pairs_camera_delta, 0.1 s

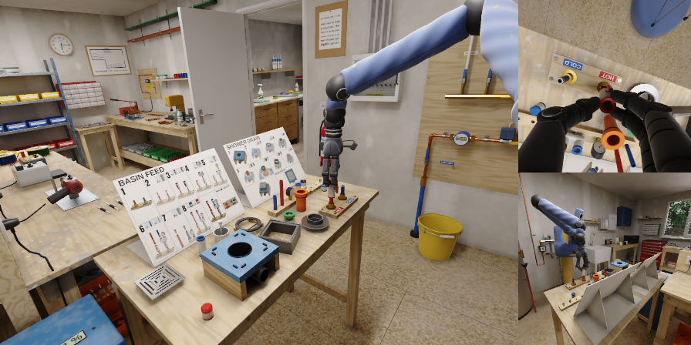R 287 34 1071, 5 95 30, -44 29 -85, 13, tips 0 -17 175, 15 18 177, -15 19 177. Base. Camera 560, -7 -93 -35

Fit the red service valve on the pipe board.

position x=+0 y=+6 z=+2 grip=-13 thumb thumb_x=+0 thumb_y=+25 thumb_z=-12 index index_x=+0 index_y=-22 index_z=-10 middle middle_x=+0 middle_y=-23 middle_z=-10 | base forward=+0 left=+0 turn_left=+0.0
